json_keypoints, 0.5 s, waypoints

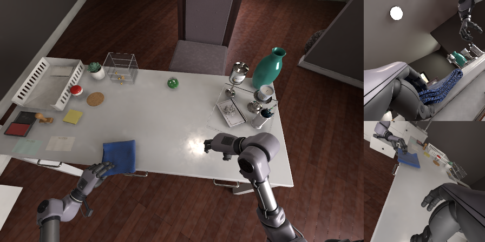R 355 -223 887, 0 0 -100, 76 64 0, 60, tips 15 9 125, 24 84 125, 5 84 125, -11 40 66, -27 37 60. L 484 239 771, 48 -68 -56, -32 46 -83, 26, tips 15 -25 124, 22 -65 126, 5 -67 126, -11 -40 66, -27 -38 59. Base. Head -20 62. Camera 220 -22 1544, 44 -16 -88, -34 -94 0
{"right": {"points": [355.6, -222.6, 1007.1, 324.6, -248.6, 887.2, 386.0, -196.8, 887.0], "thumb": [15.5, 8.9, 124.5], "index": [23.9, 84.1, 125.4], "middle": [5.0, 84.2, 125.2], "ring": [-11.3, 39.8, 66.3], "little": [-27.0, 37.3, 59.9]}, "left": {"points": [426.9, 320.1, 837.9, 476.7, 248.9, 751.9, 491.3, 228.1, 789.7], "thumb": [15.3, -25.1, 124.3], "index": [22.0, -64.6, 125.7], "middle": [5.0, -66.5, 125.6], "ring": [-11.3, -40.3, 65.8], "little": [-27.1, -37.7, 59.1]}, "base": [0.0, 0.0, 0.000], "head": [-0.348, 1.083]}

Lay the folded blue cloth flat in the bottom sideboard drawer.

{"right": {"points": [355.6, -222.6, 1007.1, 324.5, -248.5, 887.3, 385.9, -196.8, 887.0], "thumb": [15.6, 8.9, 124.5], "index": [23.8, 84.7, 125.4], "middle": [5.0, 85.0, 124.4], "ring": [-11.3, 39.6, 66.6], "little": [-27.0, 37.3, 60.2]}, "left": {"points": [424.8, 323.4, 841.9, 478.7, 246.5, 766.6, 485.1, 237.3, 783.1], "thumb": [15.3, -33.3, 124.4], "index": [20.5, -52.1, 125.0], "middle": [5.0, -56.1, 124.8], "ring": [-11.8, -39.8, 65.2], "little": [-26.4, -36.8, 58.8]}, "head": [-0.350, 1.082]}
